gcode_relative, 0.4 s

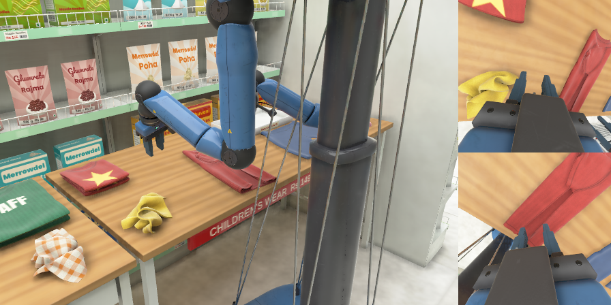R 305 21 956, 18 12 -98, 82 -56 8, 34. L 395 306 968, 33 -15 -93, 18 -96 22, 34. Base. Camera -702 770 1454, 75 -52 -40, -58 -82 -1

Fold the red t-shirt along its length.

T1 G91 G1 X-4.2 Y-17.4 Z-9.6 A-1.4 B-1.4 C4.5 S34.1
T2 G91 G1 X-22.1 Y-32.1 Z-13.4 A6.8 B-1.1 C-14.6 S34.3
